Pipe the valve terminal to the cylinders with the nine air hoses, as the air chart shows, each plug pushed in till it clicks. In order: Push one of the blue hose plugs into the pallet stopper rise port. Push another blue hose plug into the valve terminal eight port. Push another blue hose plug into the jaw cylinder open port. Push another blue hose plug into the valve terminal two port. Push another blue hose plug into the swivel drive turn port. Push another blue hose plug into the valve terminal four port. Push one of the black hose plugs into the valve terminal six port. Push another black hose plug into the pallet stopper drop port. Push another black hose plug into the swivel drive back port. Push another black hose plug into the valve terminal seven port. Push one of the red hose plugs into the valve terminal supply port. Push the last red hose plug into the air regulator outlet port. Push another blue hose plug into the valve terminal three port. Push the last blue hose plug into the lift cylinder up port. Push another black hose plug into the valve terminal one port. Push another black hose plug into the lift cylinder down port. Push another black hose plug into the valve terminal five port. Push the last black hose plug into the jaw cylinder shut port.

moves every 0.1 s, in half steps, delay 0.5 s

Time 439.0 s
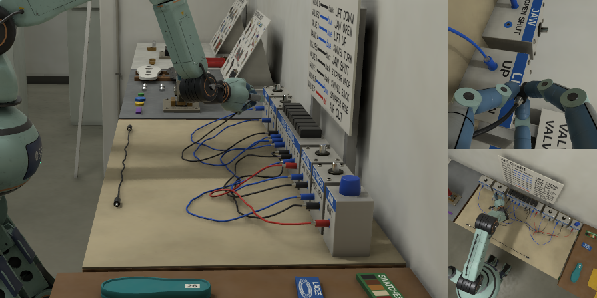C516 R523608762565525572550415485008t500488646i510506646m489506646e449513707

R498518499515530510500
R497518501517530511500t500515492i480489487m521488486
R499518502516530512500t500517491i478488485m523487484
R501518503516530512500t500519489i475487482m525485481
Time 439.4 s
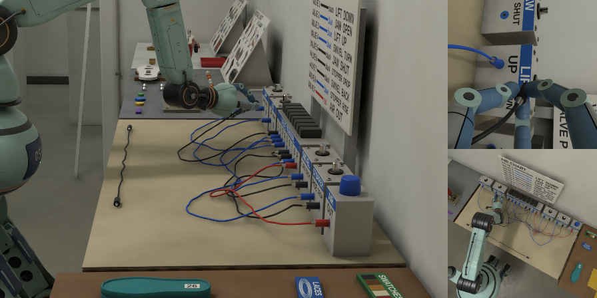C516 R521611762576523561551421466008t500488646i510505646m489506646e448514712

R504518505517530511500t500517491i478488485m523486484
R507518504517530511500t500519489i476487482m525485481
R508522503516530512500t500520488i475486481m527485480
R510522504514528511500
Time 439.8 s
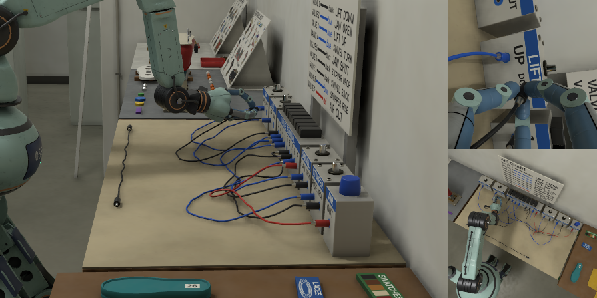C516 R521616761587523544547433443008t500488646i510505645m489506646e447518721

R516522505514524509500
R520520506512522507500m526484480
R521514504507514507500t500514492i480490487m520488486
R518506502502508504500t500515491i479490486m521487485
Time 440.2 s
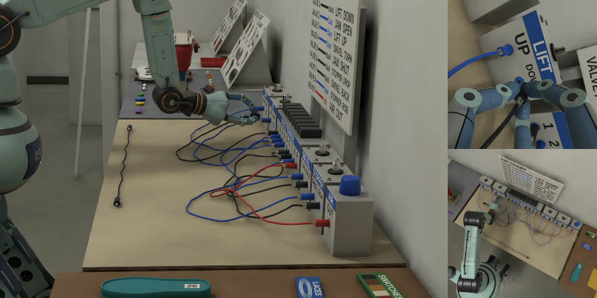C516 R523620761593527527537445425008t500488645i510505645m489506646e444521728

Rt500513493i481491489m519488488
R502502501500500500500i481491488
hold
Rm520488487
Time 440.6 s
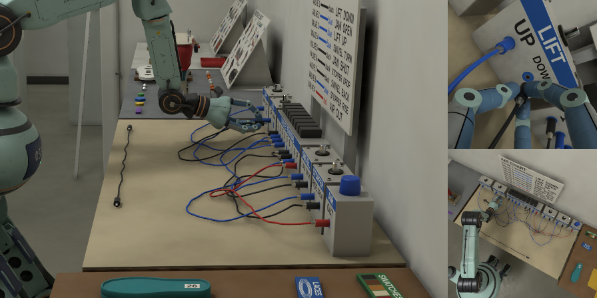C516 R527625762594531515528454416008t500488645i510505645m489506646e444524732

hold
R503500499501498498500
R504502500500496496500
R504502500500496496500
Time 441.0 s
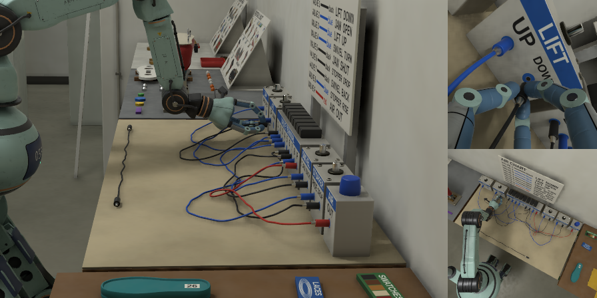C516 R528625762594531514527454416008t500488646i510505646m489506646e444525732

R506500502500498496500
R507500500500498496500
R507502500
R506502499
R506500499
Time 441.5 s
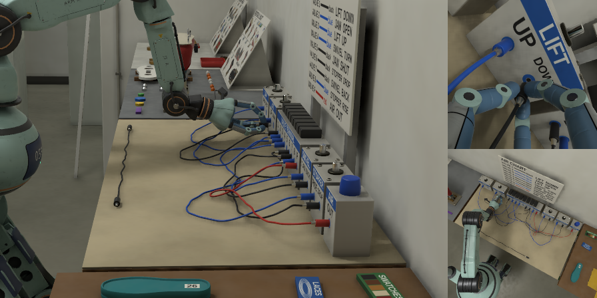C516 R529625762594529516528454416008t500488646i510505646m489506646e445527732

R507500500
R508500503t500515492i480490487m521488486
R508500503t500517491i478489485m523486483
Rt500519489i475488482m526485480
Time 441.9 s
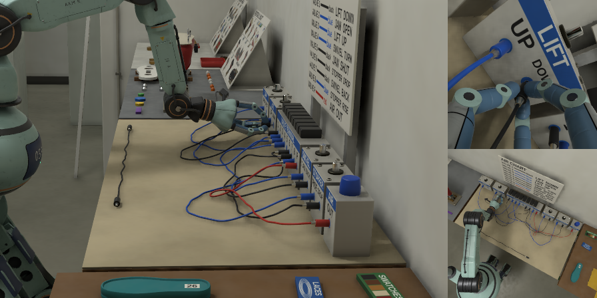C516 R530625762595527517528453416008t500488646i510505646m489506646e445528732

R507500500t500519488i474487481m527484479
hold
hold
R507500500
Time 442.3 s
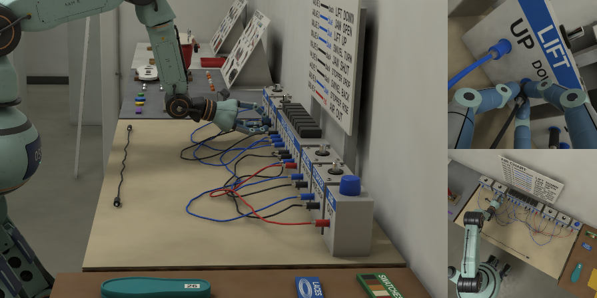C516 R531625762595527517528453416008t500488645i510505645m489506646e445528731

R510500499
R512500500
R513500501
R515502502
R515502502
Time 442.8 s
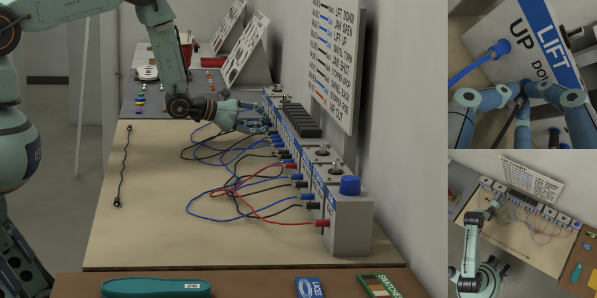C516 R531625762595527517528453416007t500488645i510505645m489506646e445528731

hold
hold
hold
R506502499
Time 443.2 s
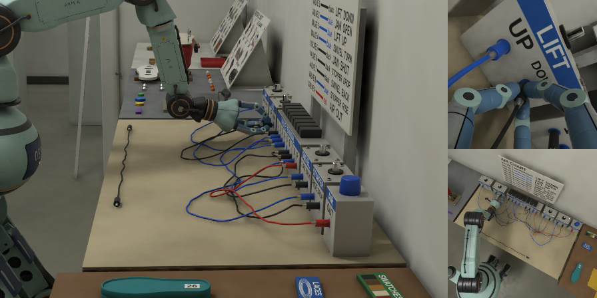C516 R532625762595527517528453416007t500488645i510505645m489506646e446529731

R501502498
R498502499
R496502500
hold
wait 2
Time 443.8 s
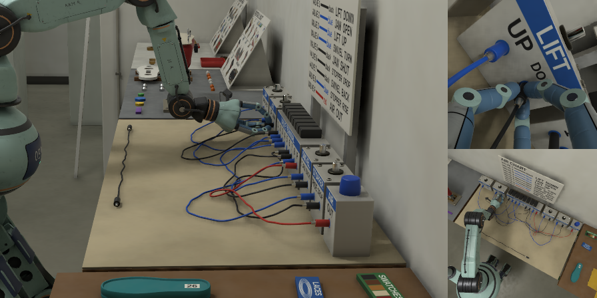C516 R532625762595527517528453416007t500488645i510505645m489506646e446529731

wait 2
R499500502t500510495i486493492m515492491
Rt500499500i499500500m501500500
R492498502t500498500i502501500m498501500
R481498500t500497500i503501500m497501500
R463494495
R450484490500504500500
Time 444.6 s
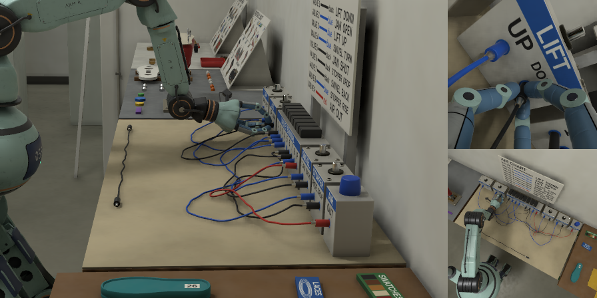C516 R532626762595526517528453416008t500488645i510505645m489506646e446529731

R457464475501516503500t500499500i502502500m499501500
R473444464504528505500t500498501m498501500
R488438459506534506500t500498501i502502501
R493444458503536507500t500497501i502502501m498501500
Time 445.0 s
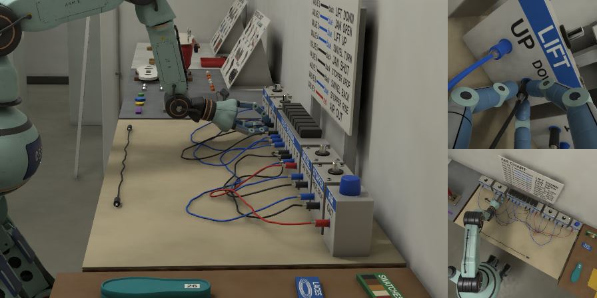C516 R528625762595527517528453416014t500485645i513506646m486508647e445527732

R489460453503536507500
R484476447503536507500
R478488437503536507500
R473496431504536505500
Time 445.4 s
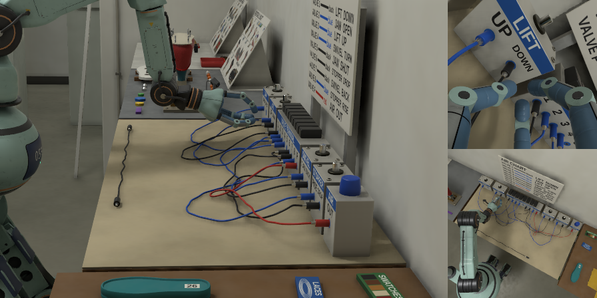C516 R521616756596529504517456412017t500484646i514508646m485508646e441518733

R464502425506536506500
R460502425503534507500
R455498422503532507500
R453494421504530505500
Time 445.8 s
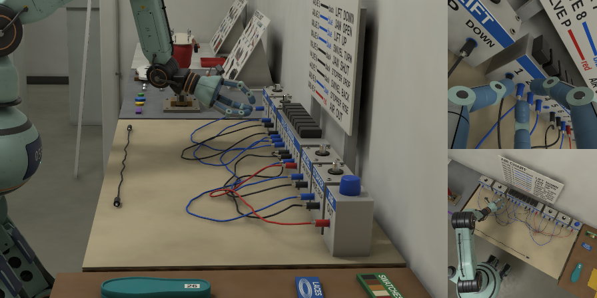C516 R517609742591535478494459409021t500481646i516509646m483509646e435507732

R451496420504530505500
R452500422501528506500
R455504422501528506500
R455504422502526504500
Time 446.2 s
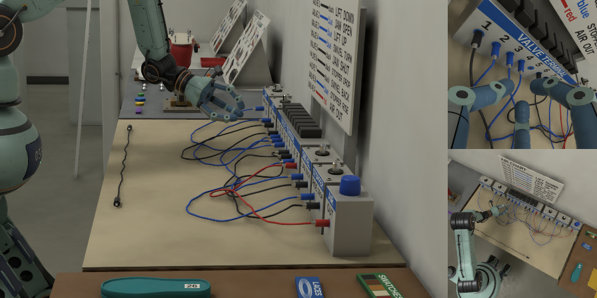C516 R509609727583539460476460411021t500481647i516509647m483509647e434504731

R453504425502526504500
R449502428502524504500
R448504429502524504500
R450504426502524504500
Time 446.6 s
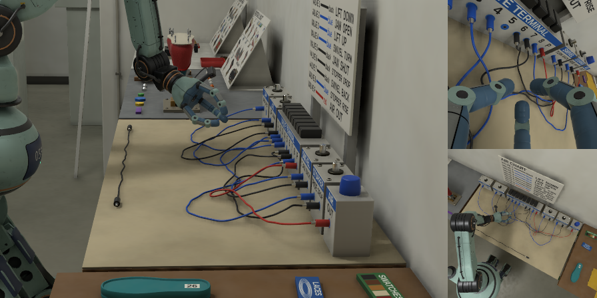C516 R498609710572543445459461417021t500481647i516509647m483509647e433500726

R451506427502522504500
R450506426502522504500
R452506430501522506500
R452504430503522507500
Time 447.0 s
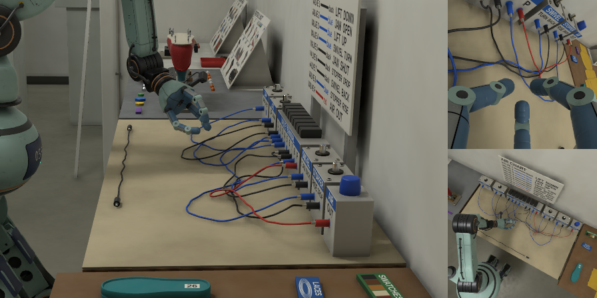C516 R485609691558546433444462426021t500481647i516509647m483509647e434496720

R447504426502522504500
R445506425502522504500
R447506426502524504500
R447506426502524504500
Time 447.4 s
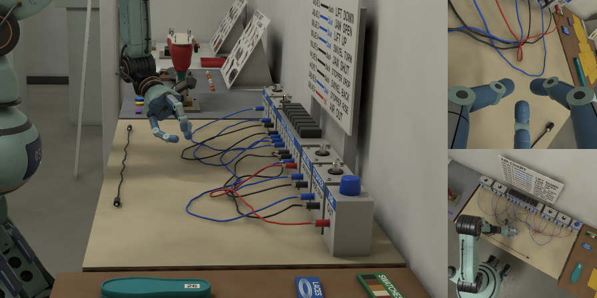C516 R476611677547549426435462434021t500481647i516509647m483509647e435494715

R448512429502522504500
R453520432501522506500
R458538436502522504500
R465554440502518504500
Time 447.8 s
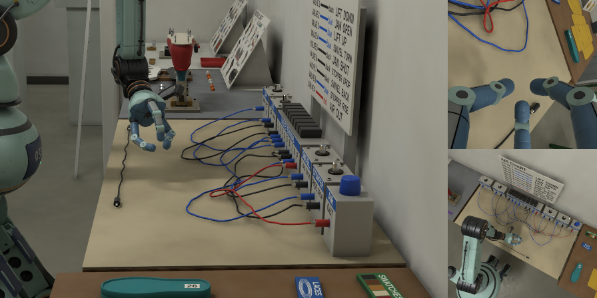C516 R464612661532552421427461444021t500481647i516509647m483509647e436493707

R470556450502514504500
R474548462502512501500
R480534476502508501500
R489522484
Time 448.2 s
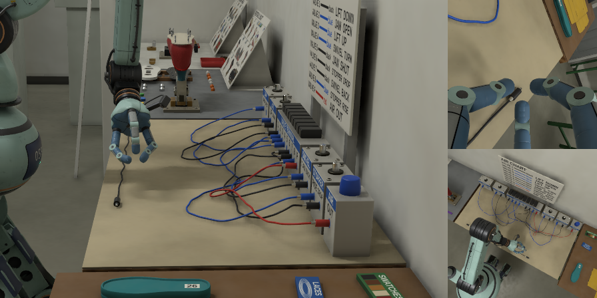C516 R452616645517554418419459457021t500481647i516509647m483509647e439494697

R495510492
hold
hold
hold
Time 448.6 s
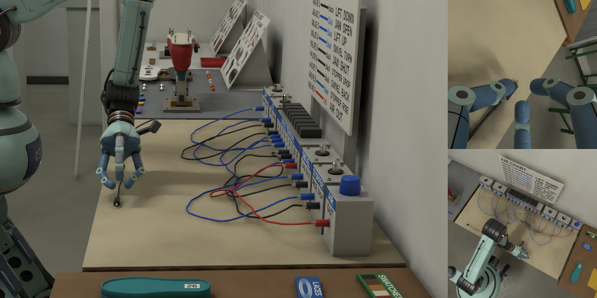C516 R445628634506556417416458465021t500481647i516509647m483509647e448506687

R502504497
R502508494
R502512494500498500500
R503512495
R502508497
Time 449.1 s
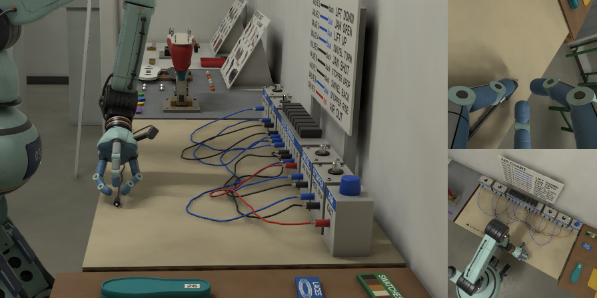C516 R444629633506556417416458465021t500481647i516509647m483509647e448507686

hold
hold
hold
R497502501
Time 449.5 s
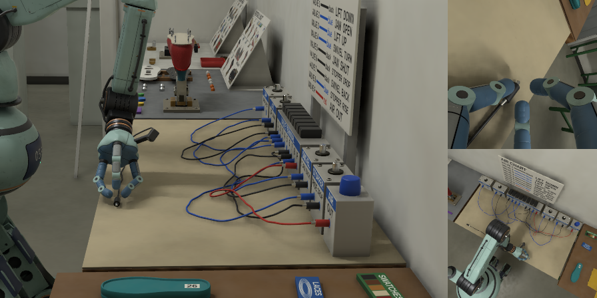C516 R444631632507556417416458465021t500481647i516509647m483509647e449509685

R497506501498498499500
hold
R500506500
R498506499
R498506499
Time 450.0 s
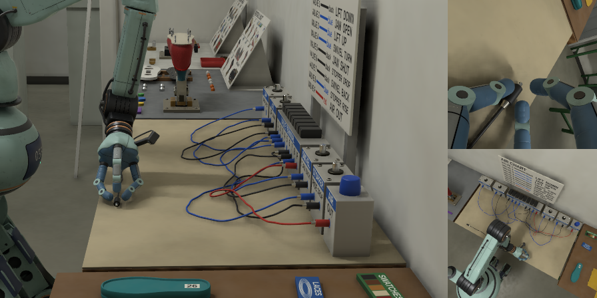C516 R445632632507556417416458465021t500481647i516509647m483509647e450510685

R500506500
R500506500
hold
hold
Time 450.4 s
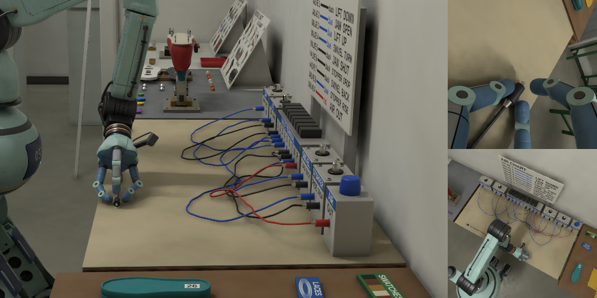C516 R444633632508555417416458464021t500481647i516509647m483509647e451512685

R500504500t500502501i497498500m502498500
R498506499t500501500i497498499m502498499
Rt500503499i494496497m505496498
Rt500503499i494497497m505496498
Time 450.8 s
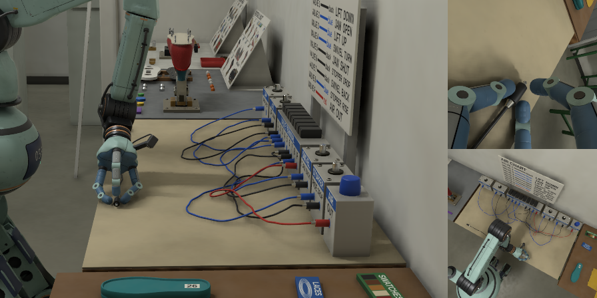C516 R444634632508555417416458464020t500482646i516509647m484510646e451513685

Ri495497498
R500502500
Rm504496498
Rt500502499
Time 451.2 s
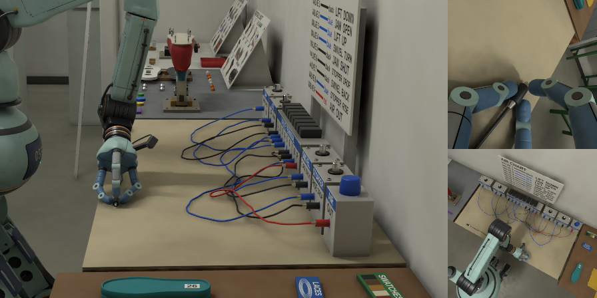C516 R444634632508555417416459464015t500485645i513507646m486509646e452514685

Rm504495498
hold
R500500500
R500492500
R502480501t500501500i501500501m502496499
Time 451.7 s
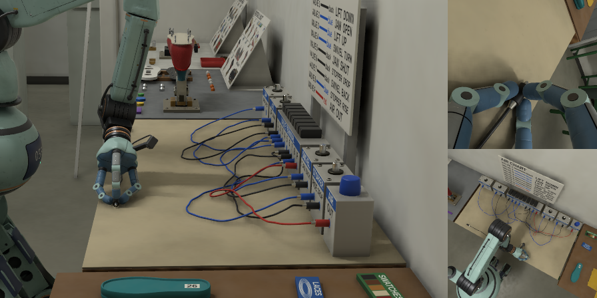C516 R444634632508555417416459464009t500486645i508505644m488509646e452514685

R503464502501500498500i502501501m501496499
R506452502500500496500
R522440502501500491500m501497499
R540436504500502486500t500503499
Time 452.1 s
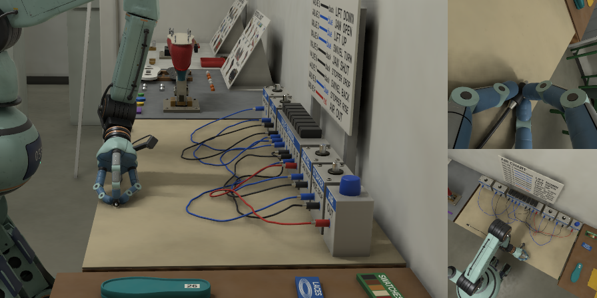C516 R444634632508555417416458464009t500486645i508505644m488509646e451513685

R554438504500502481500
R563444504501500479500
R569452503501500479500
R570462501502502482500
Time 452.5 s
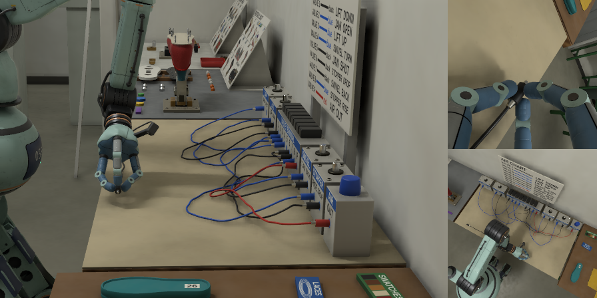C516 R446625632510555417415461464011t500485646i510505645m488508646e447506685

R572468505501502484500
R576470510500500486500
R577474509499500487500
R578480507501500487500
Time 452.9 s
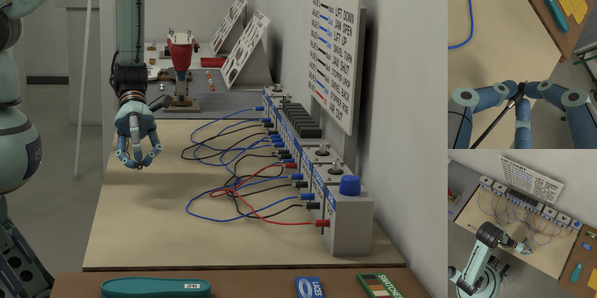C516 R458612633517554418410474464011t500485646i510505645m487508646e439493686

R579482505501498487500
R579480505500498486500
R583484507500500486500
R585490508501500487500
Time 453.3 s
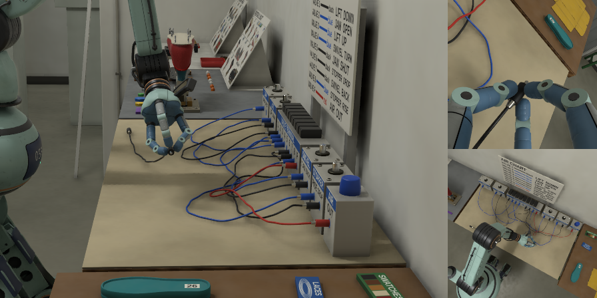C516 R477604635522552418407485466011t500485646i510505645m487508646e436489687

R583494507501500487500
R583496507501500484500
R581502506501500484500
R578504504501498484500
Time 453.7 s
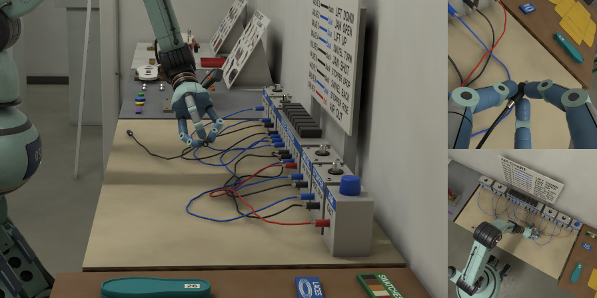C516 R495600636527550418406495466011t500485646i510505645m487508646e438492688

R578502504500498481500t500503499i499499500m503496499
R581502503501500479500i498499499m503496498
R580510508500500477500t500504498m504496497
R575518512500500474500i498499499
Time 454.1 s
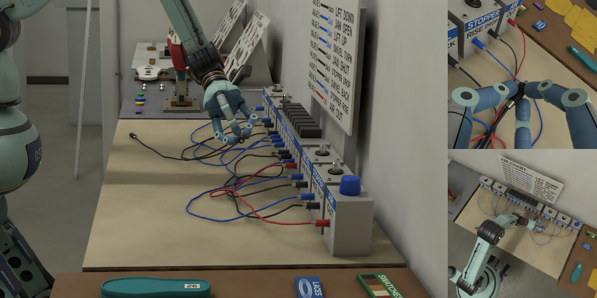C516 R511600637531548418406504467011t500485646i510505645m487508646e442497689

R564526512500498477500m503496498
R547532508501498484500
R530526505501498491500
R516516501i500501501
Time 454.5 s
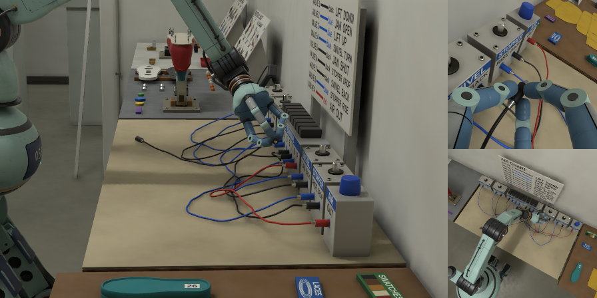C516 R529600638537544418407517467010t500485646i509505644m487508646e448506689

R506508499t500502500i501501501m502495499
hold
hold
hold
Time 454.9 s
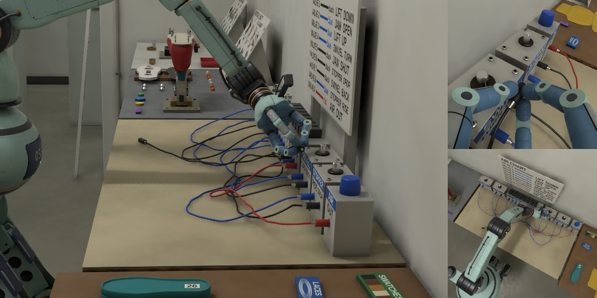C516 R542606640542538418410530468009t500486646i508504644m488509646e454519690

hold
hold
hold
hold
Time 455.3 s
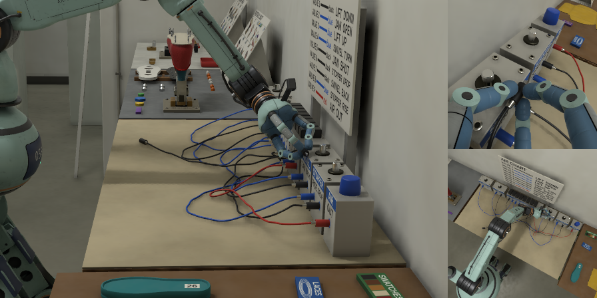C516 R543607640543538418411531467010t500485647i508505644m487508647e455522690

hold
hold
hold
hold
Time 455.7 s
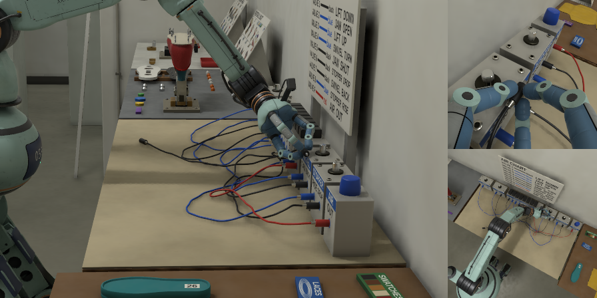C516 R543607640543538418411531467010t500485647i508505645m487508647e455522690

R501500506
R501500510
R498500511m503497498
R497500508m502498499
R501502506t500501500m501499500
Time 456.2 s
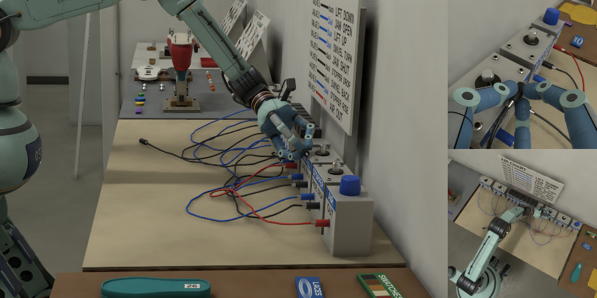C516 R543607640543538418411531467010t500485647i508505645m487508647e455522690

R503504502t500499500i501501500m499500500
R504506500t500498500
R506508502m498500500
R506508502
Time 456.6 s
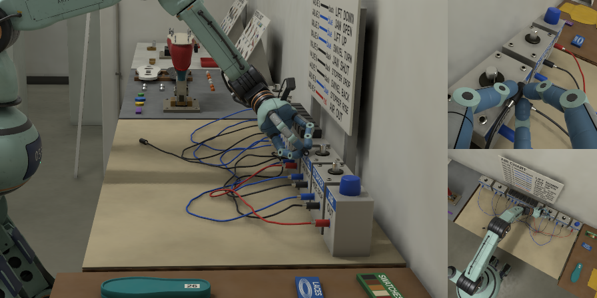C516 R543607642543538418411531467010t500485647i508505645m487508646e455521691

R506506502
hold
hold
Rt500504500i503501502m503498500
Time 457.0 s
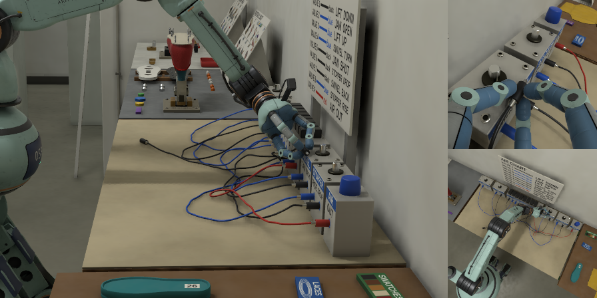C516 R544608642543538418411531467013t500483647i509506645m487509647e455523691

Rt500503499i499499500m504497498
hold
Rt500503498i495497498m504498498
Rt500503499m502498499
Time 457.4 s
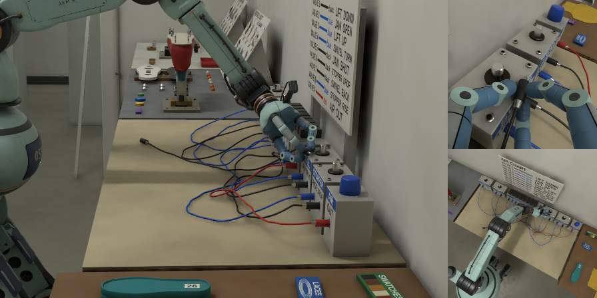C516 R545609643543538418411531467014t500484647i511507645m486509647e455524691

hold
Ri497499499
hold
hold
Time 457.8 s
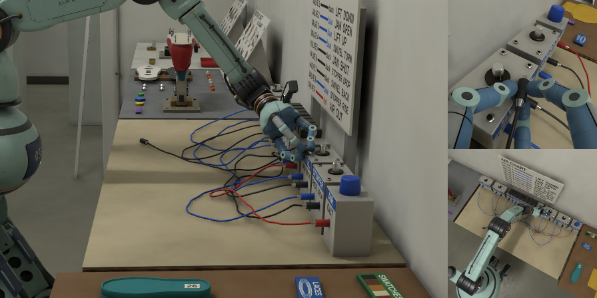C516 R545609643543538418411531467012t500485646i512507646m488507646e455524691

Rt500506497i492496496m506497497
Rt500510495i487493492m511494494
Rt500512494i485491490m514493492
hold
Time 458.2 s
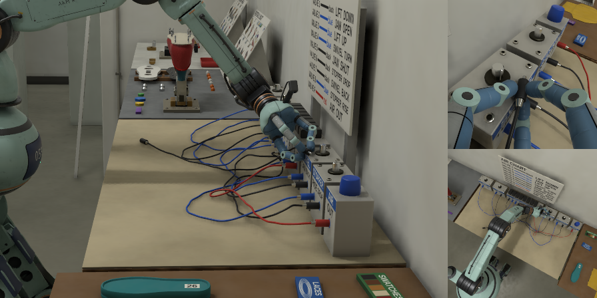C516 R545609643543538418411531467012t500485647i511507646m488507646e455524691

Ri486491491m513493493
hold
hold
hold
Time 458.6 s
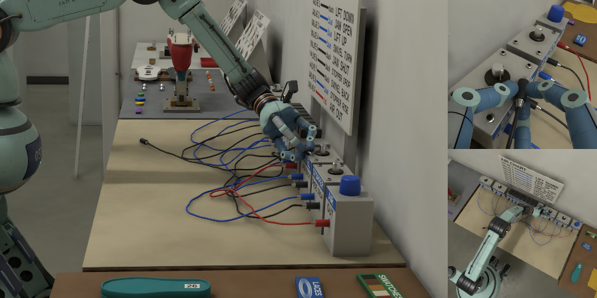C516 R545609643543538418411531467009t500486646i510506645m489507646e456524691

Rt500512494i485491490
Ri485490490m514493492
Rt500513494i484490490
Rm514492492
Ri483490489m515492492
R500500500t500517491i479487485m519489488
Rt500518490i478486483m520488486
Ri477486483m521488486
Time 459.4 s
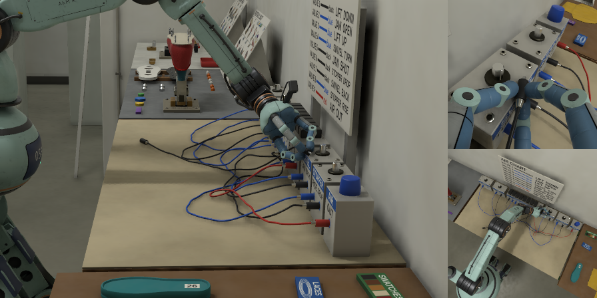C516 R545609643543538418411531467009t500486646i510506645m490507646e456524691

R499498502t501519489i477486482m521488485
R497498501i476485482
R494496498i476485481m522488484
R491494499t501520488
R486492503497496501500t501520488i475484480m523487484
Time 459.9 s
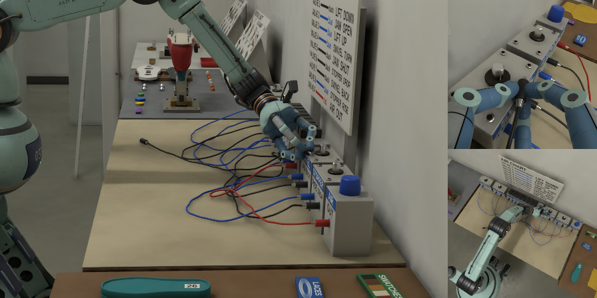C516 R545609643543538418411531467008t500487646i510506645m490507646e455524691

R476492508493490503500t501521488
R465486514491484504500t501521488
R458488521487480506500t501521488
R458492530483474508500
